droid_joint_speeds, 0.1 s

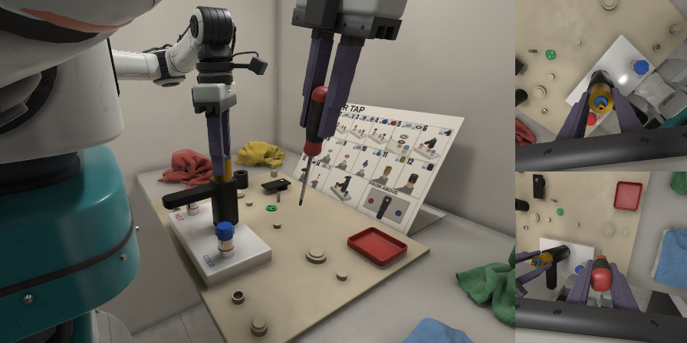R joints 115 42 -91 109 -63 87 -111, 395 -111 303, 0 21 -98, 0 -98 -21, 29. L joints 85 33 -75 124 93 -102 51, 332 99 188, 0 0 -100, -65 -76 0, 41. Torso joints 357. Base. Camera 117 -397 382, 49 79 -36, 85 -53 -2

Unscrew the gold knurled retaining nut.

[0.00, 0.00, 0.00, 0.00, 0.00, 0.00, 0.00, 1.00, 0.01, 0.01, -0.01, 0.01, 0.00, 0.01, 1.50, 0.71, 0.000, 0.000, 0.000, 0.00]
